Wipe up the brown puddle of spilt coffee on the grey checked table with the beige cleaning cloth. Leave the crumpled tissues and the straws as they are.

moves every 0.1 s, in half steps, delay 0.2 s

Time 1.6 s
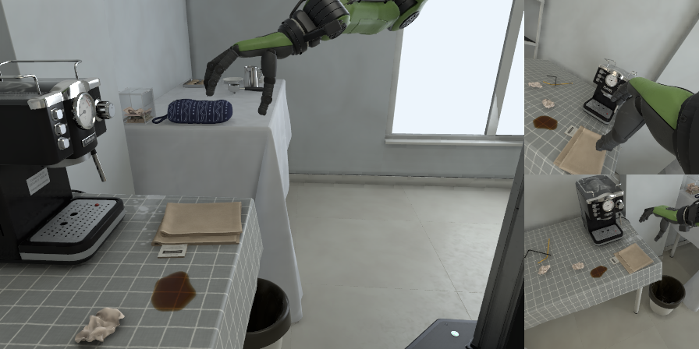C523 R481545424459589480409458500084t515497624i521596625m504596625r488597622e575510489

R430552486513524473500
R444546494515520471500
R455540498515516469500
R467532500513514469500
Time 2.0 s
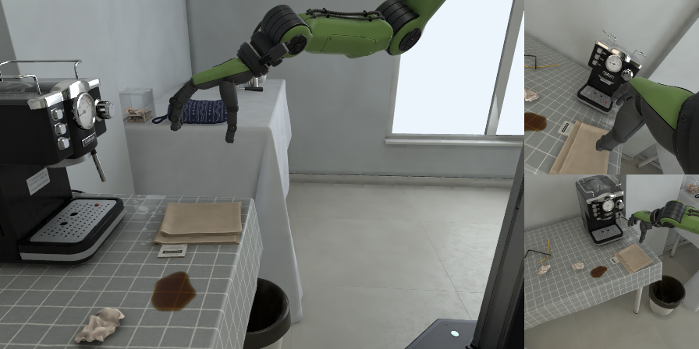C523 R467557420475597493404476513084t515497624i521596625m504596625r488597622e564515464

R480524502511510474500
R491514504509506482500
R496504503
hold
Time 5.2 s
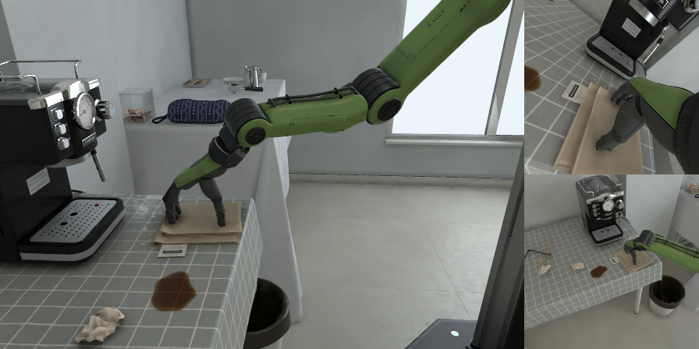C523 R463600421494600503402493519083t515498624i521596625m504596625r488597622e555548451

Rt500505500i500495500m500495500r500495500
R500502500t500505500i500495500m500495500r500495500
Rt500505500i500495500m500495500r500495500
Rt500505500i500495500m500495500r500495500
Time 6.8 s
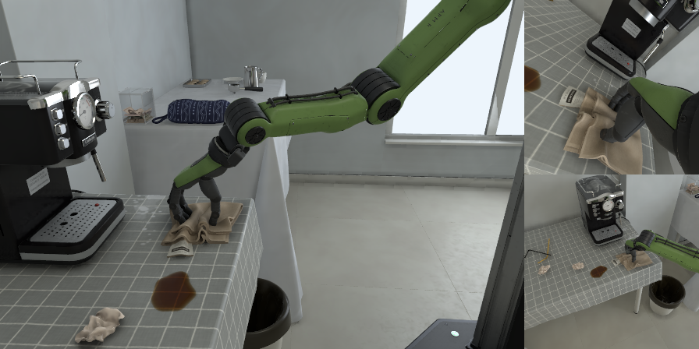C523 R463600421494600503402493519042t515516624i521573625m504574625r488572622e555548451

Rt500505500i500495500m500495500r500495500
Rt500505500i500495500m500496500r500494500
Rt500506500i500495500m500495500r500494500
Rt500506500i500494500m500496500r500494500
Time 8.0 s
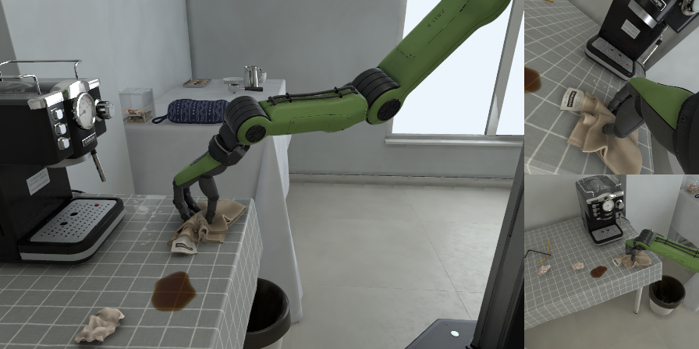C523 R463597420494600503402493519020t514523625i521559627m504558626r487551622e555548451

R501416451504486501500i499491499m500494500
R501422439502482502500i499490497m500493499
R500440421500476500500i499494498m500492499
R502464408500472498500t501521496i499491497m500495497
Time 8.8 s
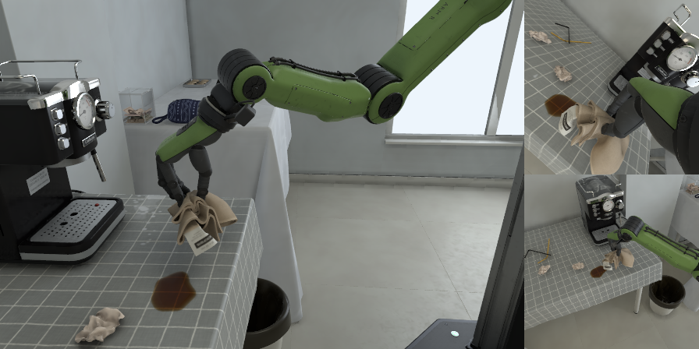C523 R464577392492600503401493489012t516524625i522552626m505552626r487547622e551543434

R502526410498474498500m499485492
R502530431498480500500t503550475m499484492
R503522463
Rt503551474i496469483m502484491
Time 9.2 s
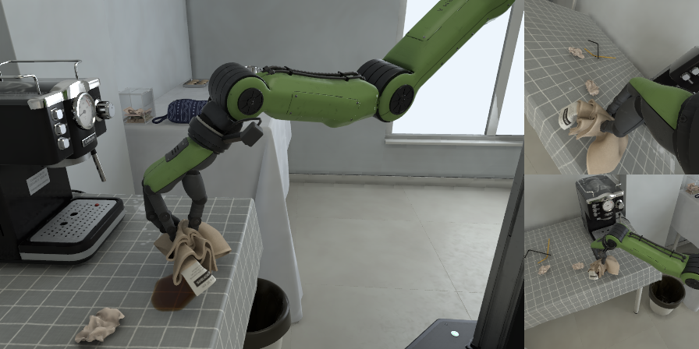C523 R464582374493600501404493472011t519525625i522552626m504551626r487547622e550539422

R502502498
hold
Rt503551474i496469483
hold
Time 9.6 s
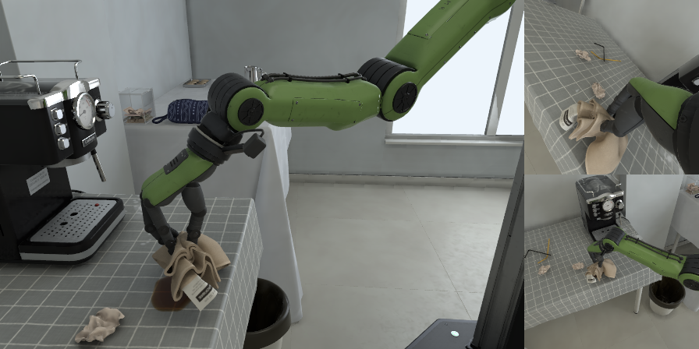C523 R464583372492600500405493470011t519526625i521553626m503550626r487547622e550538421

hold
hold
hold
hold
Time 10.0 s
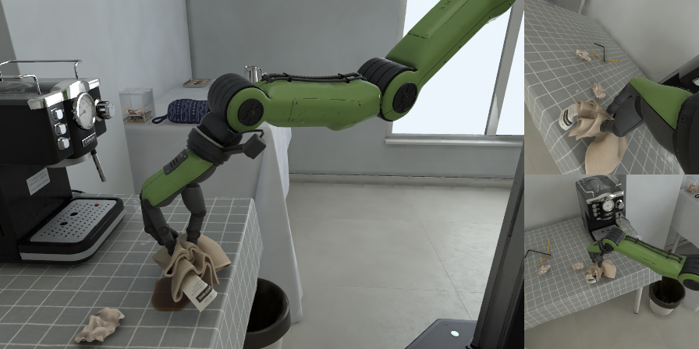C523 R464583372492600500405493470011t519526625i522553626m503550626r487547622e550539421

hold
hold
hold
hold
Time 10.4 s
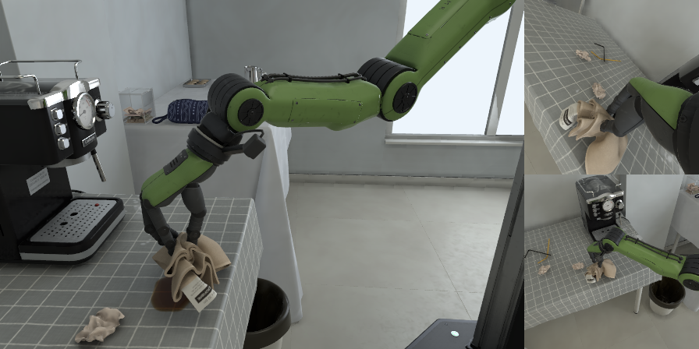C523 R464583372492600500405493470011t519526625i522553626m503550626r487547622e550539421

hold
hold
R500504500
R500534502
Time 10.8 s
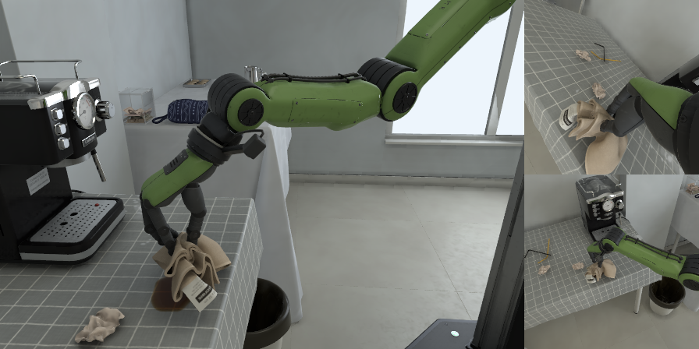C523 R464583372492600500405493470011t519526625i522553626m503550626r487547622e550539421

R500564502500498498500
R500576502
R498564502
R489540518500504500500
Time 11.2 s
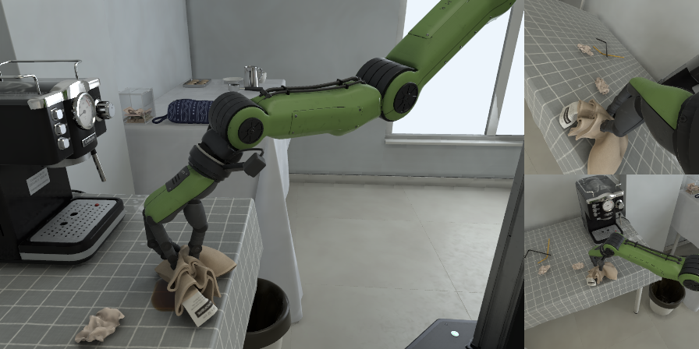C523 R464593372493600500405494470011t519526625i522553626m503550626r487547622e550538420

R481518530498508500500
R478510514496504503500
R484508481497494507500
R500504453497486507500
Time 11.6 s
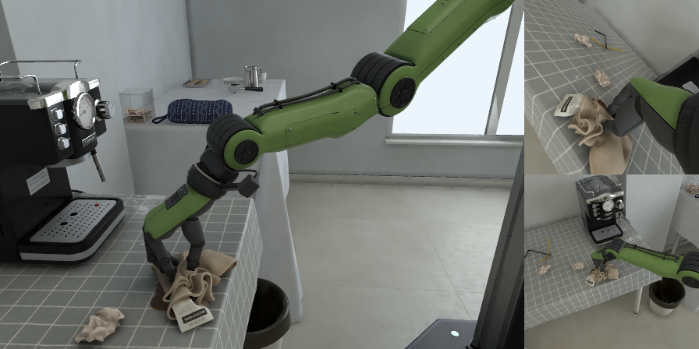C523 R461598375492600499404492473010t519526625i522553626m503550626r487547622e548536420

R520506443498484502500
R538506450501486496500
R544504472504492491500
R532504508503500493500t502551474
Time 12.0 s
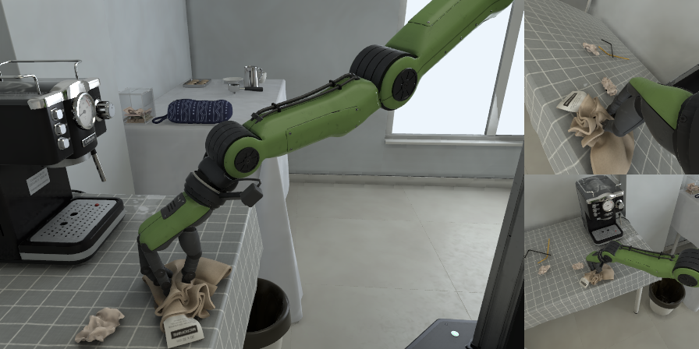C523 R464598366490600497407490464010t520526625i522553626m503550626r487547622e549533416

R510504543502510498500
R489504565502516498500
R473502566500518498500
R461504554500516498500
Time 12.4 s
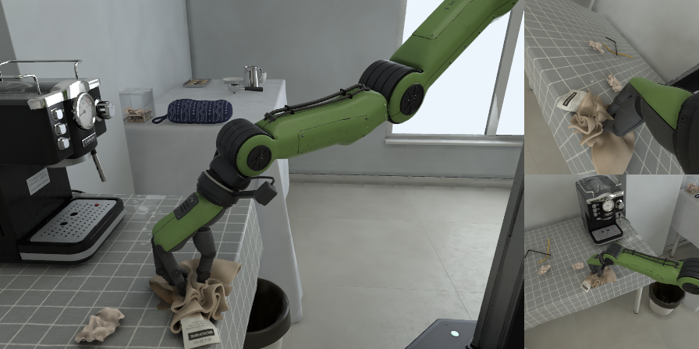C523 R467598372493600499405493469010t520526625i522553626m503550626r487547622e552540420

R456504537500512500500
R468500502499500504500
R488500468497490509500
R510500443497484509500
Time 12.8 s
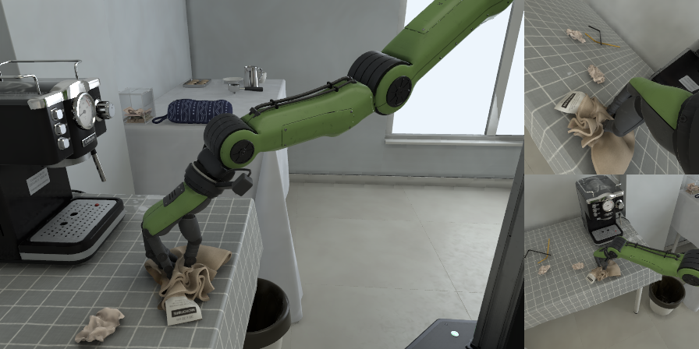C523 R459598378493600499403493476010t519526625i522553626m503550626r487547622e547534421

R523500437499482504500
R538502440502484498500
R543500456504488491500
R535498494504498491500
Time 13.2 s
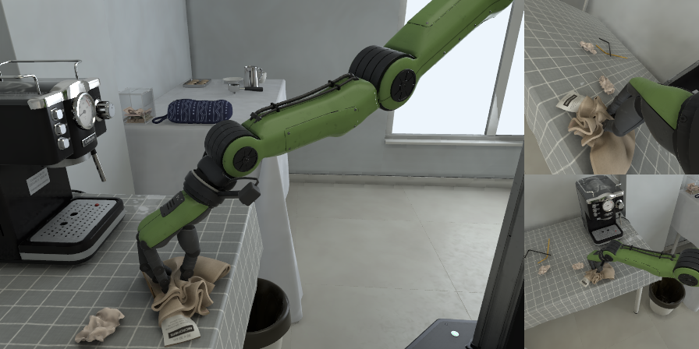C523 R463598367490599497407490465010t520526625i522553626m503550626r487547622e548533416

R520486529501506496500
R505462552500514500500
R497432560500518500500
R489416565500522500500
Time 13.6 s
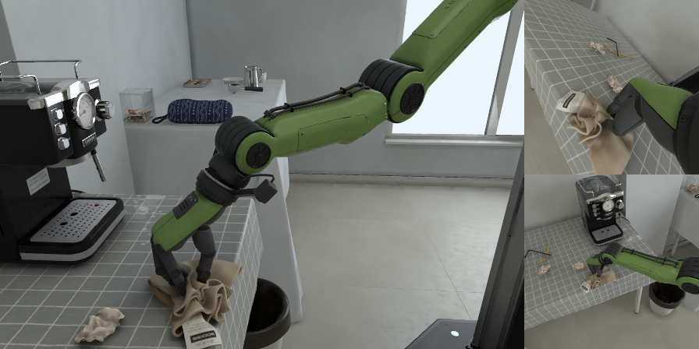C523 R468595370493600499406493468010t520526625i522553626m503550626r487547622e553541421

R487418572502524500500
R486446588502528500500
R486476604502532500500
R485498617502534500500
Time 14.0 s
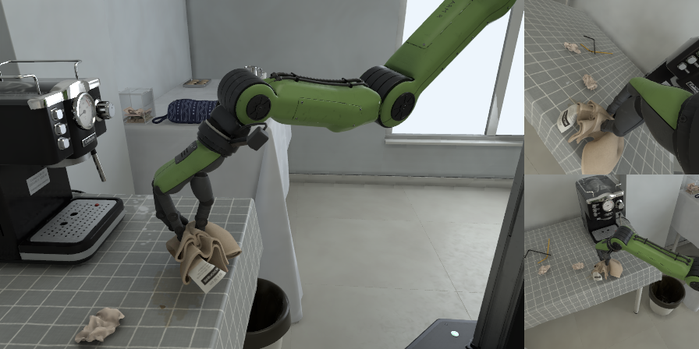C523 R465580385492600501402493484010t518526625i522553626m503550626r487547622e552544431

R482504615502534502500
R483518609502534502500m503483491
R485536598502530500500
R488558579500524498500
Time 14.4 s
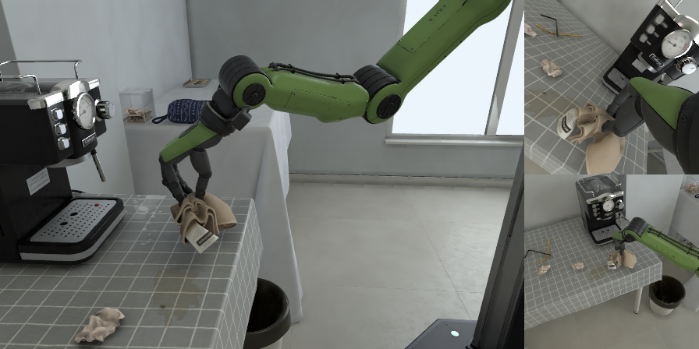C523 R462581409492600504401492508011t515526625i522553626m503551627r487547622e552545445

R493570560498518498500
R496562533496510499500
R499546516498506498500m503482490
R501524504
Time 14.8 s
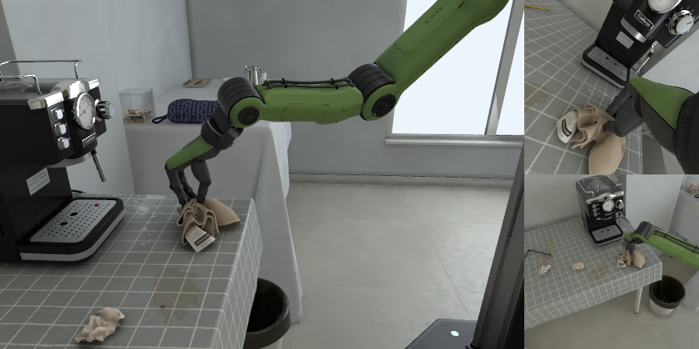C523 R460594421493600504402493521011t514526625i522552626m502551627r487548622e553546450

hold
R500502500
hold
R500500498500500500500
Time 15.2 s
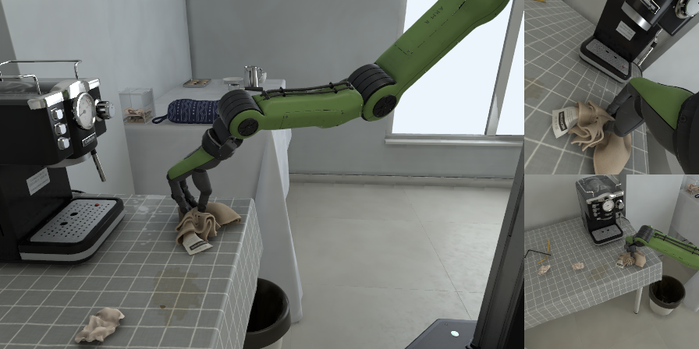C523 R460596422494600503403493522011t514526625i522552626m504552627r487548622e553546450

R501482496500498502500
R502462487502496502500
R499436464501488504500
R498422435499482506500
